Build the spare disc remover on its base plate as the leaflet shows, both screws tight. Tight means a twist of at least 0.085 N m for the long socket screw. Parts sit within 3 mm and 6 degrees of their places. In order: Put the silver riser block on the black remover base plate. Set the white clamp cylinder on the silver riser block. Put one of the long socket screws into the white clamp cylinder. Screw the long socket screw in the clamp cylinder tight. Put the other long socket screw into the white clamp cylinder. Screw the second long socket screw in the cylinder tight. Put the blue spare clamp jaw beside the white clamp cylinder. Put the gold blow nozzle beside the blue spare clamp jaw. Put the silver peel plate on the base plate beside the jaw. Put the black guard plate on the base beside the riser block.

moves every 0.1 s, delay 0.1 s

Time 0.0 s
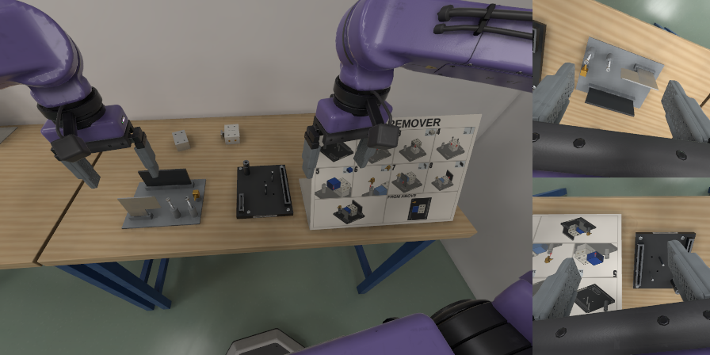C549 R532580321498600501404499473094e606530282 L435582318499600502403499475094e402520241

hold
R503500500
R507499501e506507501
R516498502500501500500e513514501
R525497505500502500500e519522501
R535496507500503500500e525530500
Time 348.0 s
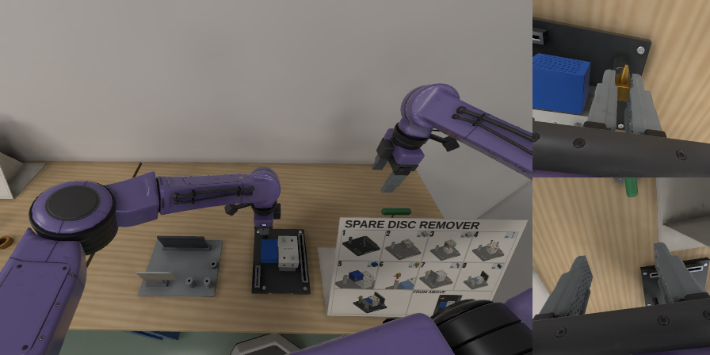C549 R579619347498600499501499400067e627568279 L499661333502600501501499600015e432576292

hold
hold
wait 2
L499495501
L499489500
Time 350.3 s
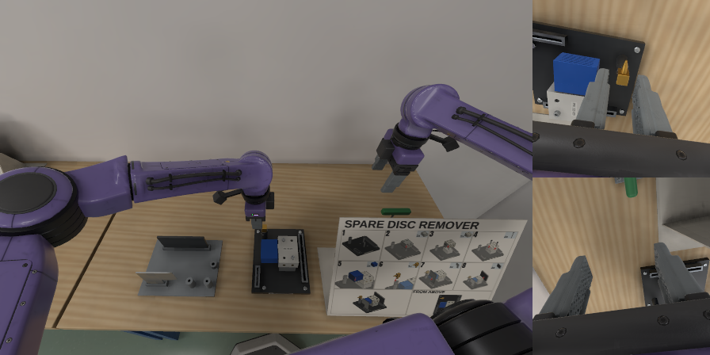C549 R579619347498600499501499400067e627568279 L493646332502600502501498600028e425567290

L452498478
L449496477e452493478
L448497476e453494475
L448498475e453495471
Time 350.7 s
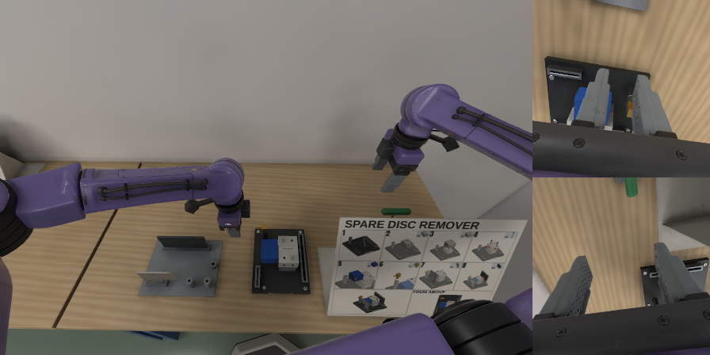C549 R579619347498600499501499400067e627568279 L476645323503600501501499600028e406564282

L448499474e455496468
L449499473e458498466
L450498475e459500463
L451497478e463501462
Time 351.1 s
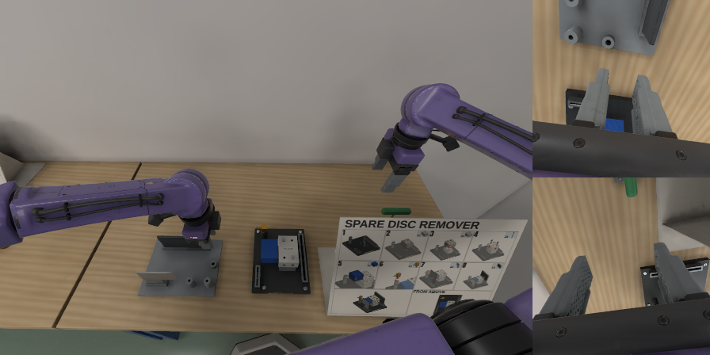C549 R579619347498600499501499400067e627568279 L460645315503600501501499600028e395563274

L451497479e465502459
L450498478499500501500e467503456
L449498477e468506452
L449498476e470508448
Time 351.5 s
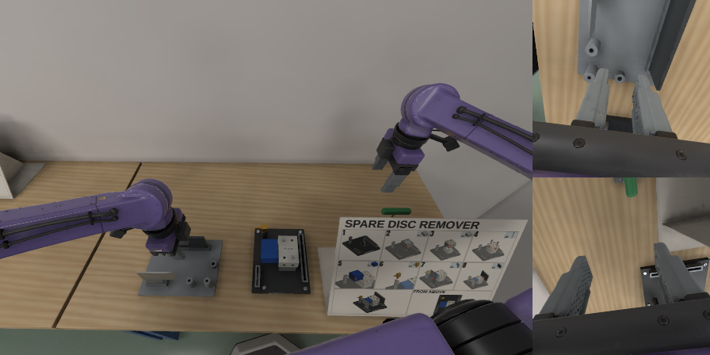C549 R579618347498600499501499400067e627568279 L442644307503600501501499600028e379564256

L450498477e474511448
L453500478e478512448
L462505482
L473510487
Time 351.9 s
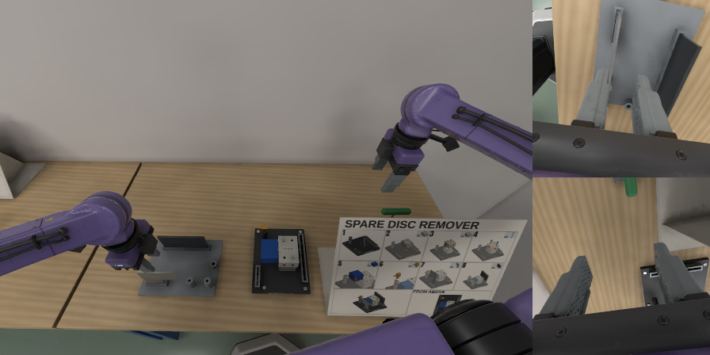C549 R579619347498600499501499400067e627568279 L426644299503600501501499600028e372568238

L485514494
L493514499
L498511501
hold
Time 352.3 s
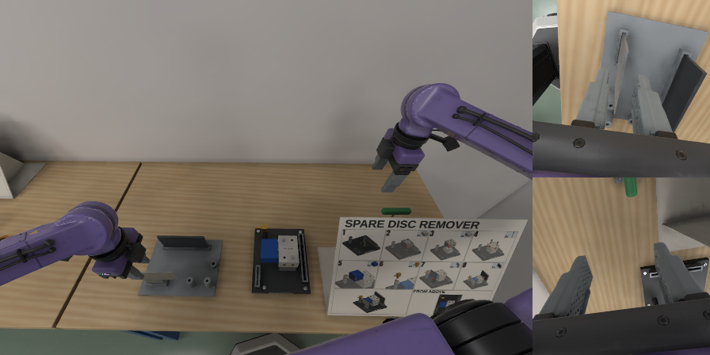C549 R579618347498600499501499400067e627568279 L422648298502600500501499600028e371570235

hold
hold
L498506500500500500492
L498512500
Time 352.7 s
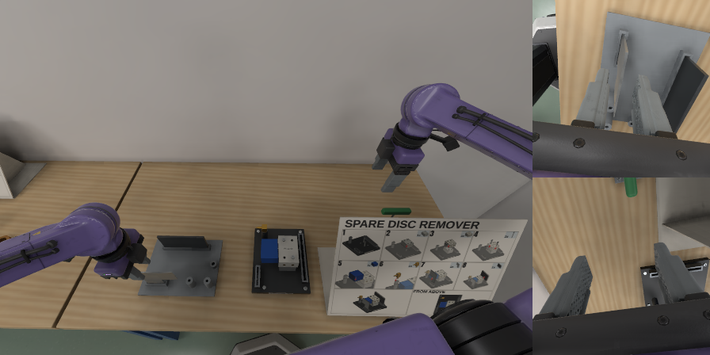C549 R579618347498600499501499400067e627568279 L422649298502600500501500600028e371570236

L498517500
L499518499
L500516499
L500514499
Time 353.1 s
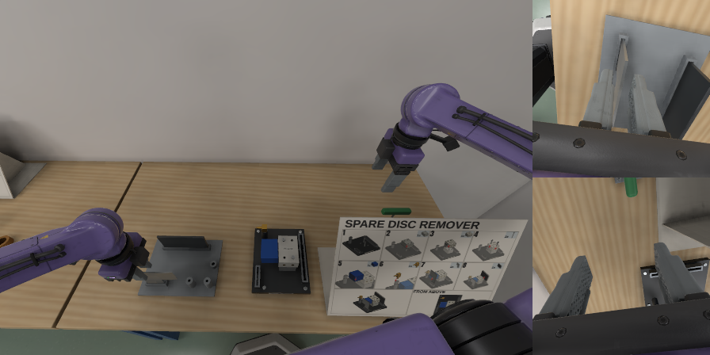C549 R579618347498600499501499400067e627568279 L422655298502600500501500600020e371572237

L500512500
L500511500
L500508500
hold
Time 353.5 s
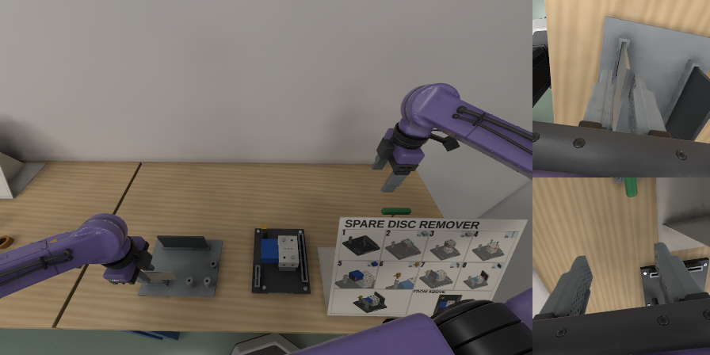C549 R579618347498600499501499400067e627568279 L422659298502600500501500600020e371573238

hold
L500500500
hold
L500500500500500500480
hold
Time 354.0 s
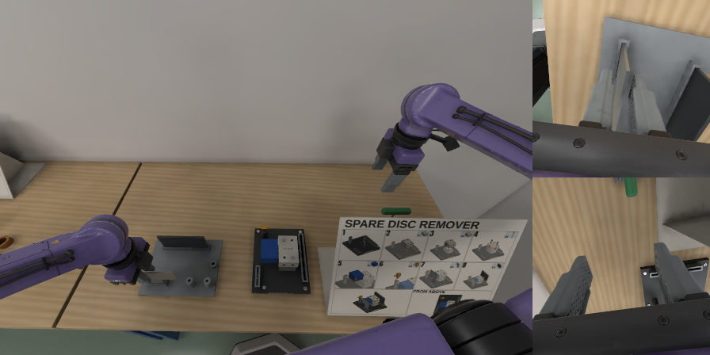C549 R579618347498600499501499400067e627568279 L422659298502600500501500600008e371573238

hold
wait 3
L500498501
L500496501
L499493501
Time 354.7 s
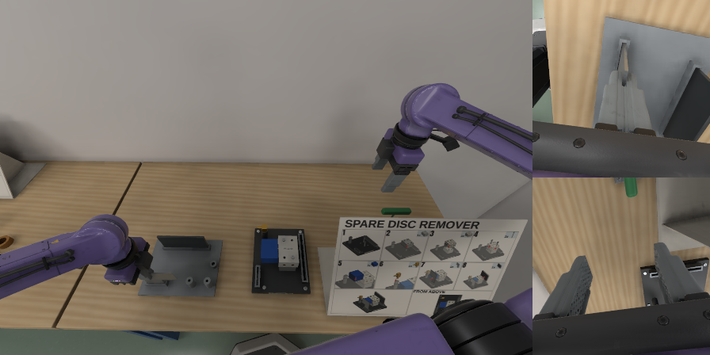C549 R579618347498600499501499400067e627568279 L422659298502600500501500600002e371573238

L499492501
L500492501
L500493501
L500493501
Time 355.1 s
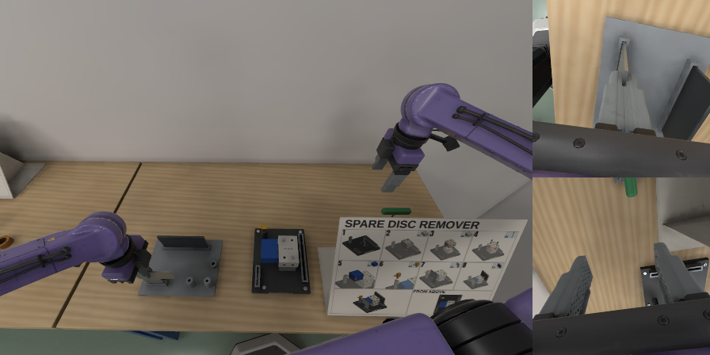C549 R579618347498600499501499400067e627568279 L422656298502600500501500600002e371572238

L500493500
L500492500
L499492500
L500494499
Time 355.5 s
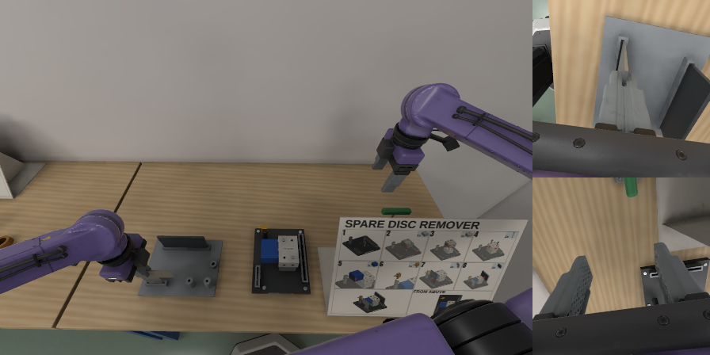C549 R579618347498600499501499400067e627568279 L422654298502600500501500600002e371571237

L500496499
Le499502498
hold
hold
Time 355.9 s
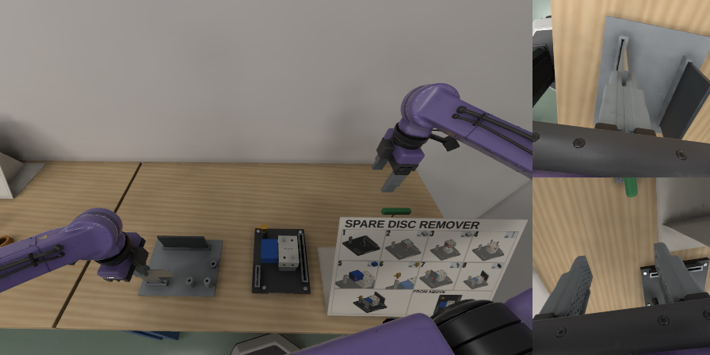C549 R579619347498600499501499400067e627568279 L422653298502600500501500600002e371572236

hold
hold
L500494500
L500489500
L501480500
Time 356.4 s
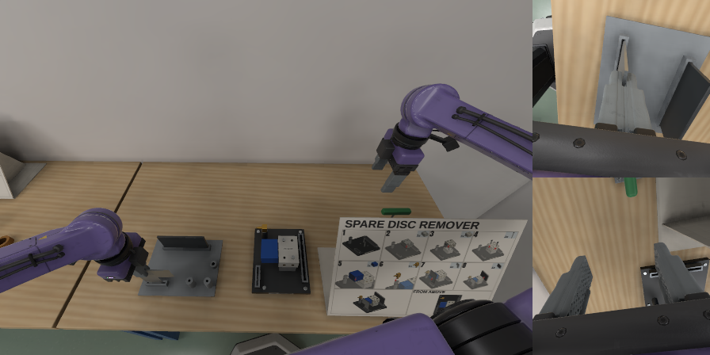C549 R579619347498600499501499400067e627568279 L422652298502600500501500600002e371571236

L503475500500499500500
L509474501500495500500
L516478501500489500500
L526487502500483500500
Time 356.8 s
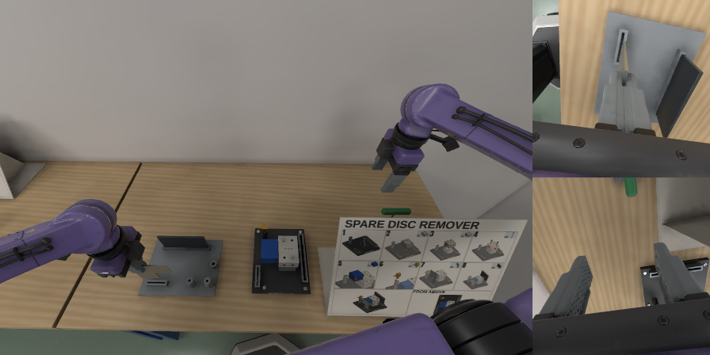C549 R579619347498600499501499400067e627568279 L424644298502600501496499600002e371568236

L532494502500479500500e509490526
L535499502500477500500
L534500501500477500500
L533500501500477499500
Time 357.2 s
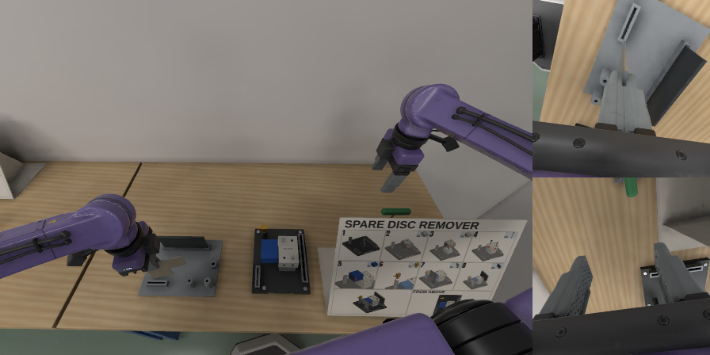C549 R579619347498600499501499400067e627568279 L435643299501600501471499596002e374565245

L532499500500476499500
L533499501500476499500
L534498502500476500500e519490529
L535499503500477500500e522490530
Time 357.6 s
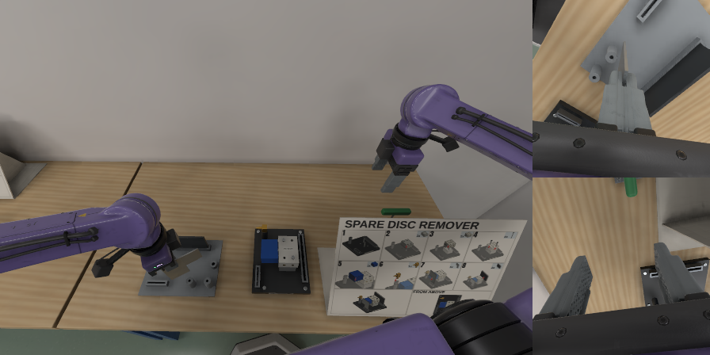C549 R579619347498600499501499400067e627568279 L446643299501600501446500584002e380560255

L534499503500477500500
L534499503500477499500
L534498503500477499500
L534498503501476499500
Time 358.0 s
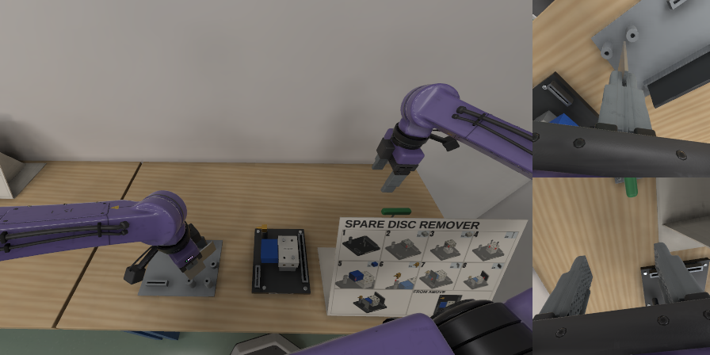C549 R579619347498600499501499400067e627568279 L457642300501600501425500566002e389555265

L534498502501477500500e529489524
L534499502500477500500e530491523
L535500501500477500500e531492522
L535501501500476500500e533491520
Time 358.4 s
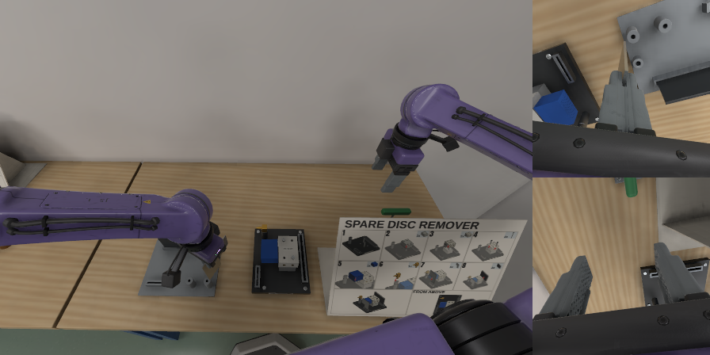C549 R579619347498600499501499400067e627568279 L469642301500600501410499543002e399552273

L535502501501476499500
L535501502500477499500
L535500502500478499500
L537500502500480500500e537494515
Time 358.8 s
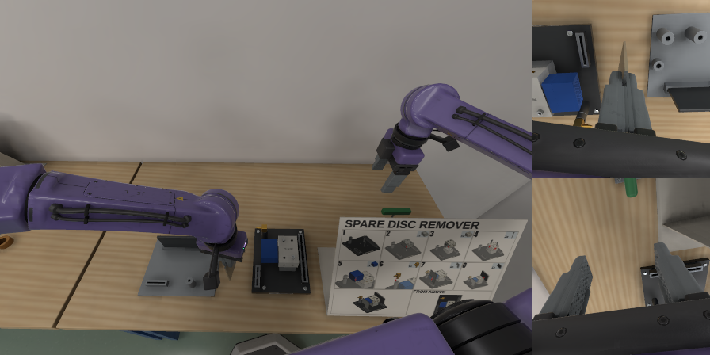C549 R579619347498600499501499400067e627568279 L481643302500600501401499517002e411548279

L537503501501483500500e537497514
L534508499501489500500e532502513
L527512499
L517514499
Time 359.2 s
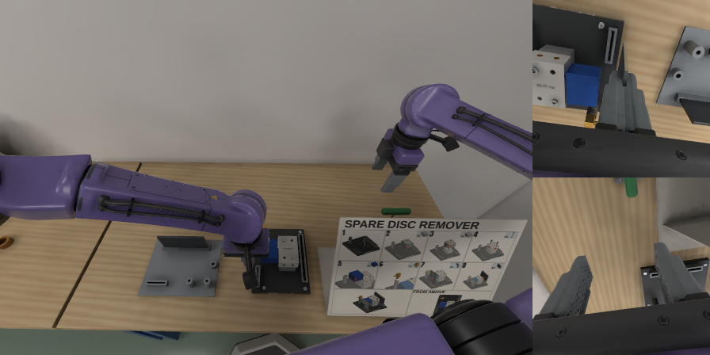C549 R579619347498600499501499400067e627568279 L492645302499600502400499501002e422549284

L508513500
L502509499
hold
hold
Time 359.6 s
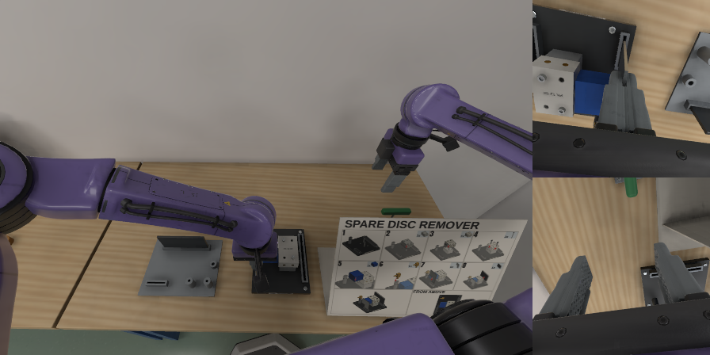C549 R579619347498600499501499400067e627568279 L495649302499600502400499501002e425550286

hold
hold
L499501500
L499502500
L499504499
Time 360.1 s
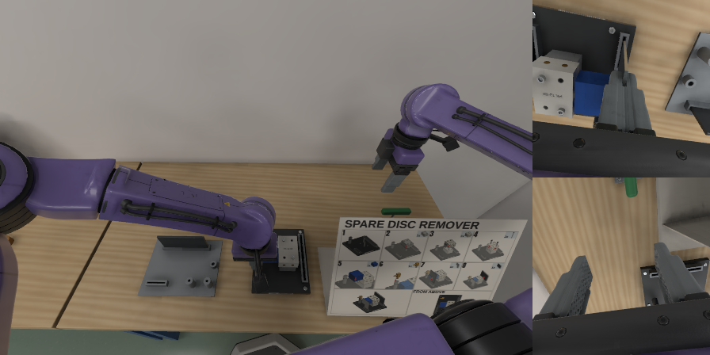C549 R579619347498600499501499400067e627568279 L494649302499600502400499501002e425550286

L500504499
L500505499
L500504499
L500503499
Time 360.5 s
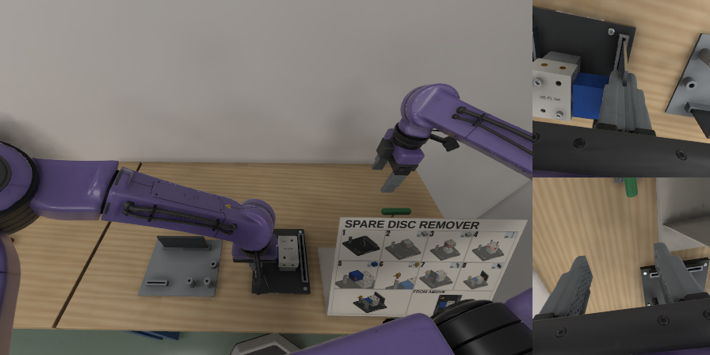C549 R579619347498600499501499400067e627568279 L494651301499600502400499501002e426551286

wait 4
L500500500
hold
L500501500
L500501500
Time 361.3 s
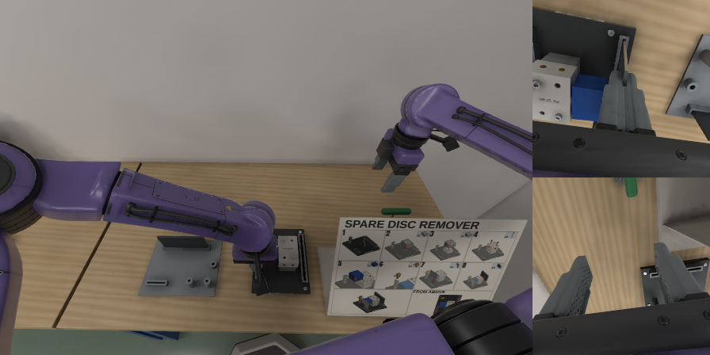C549 R579619347498600499501499400067e627568279 L494652301499600502400499501002e426551286

L500502500
hold
L500502500
hold
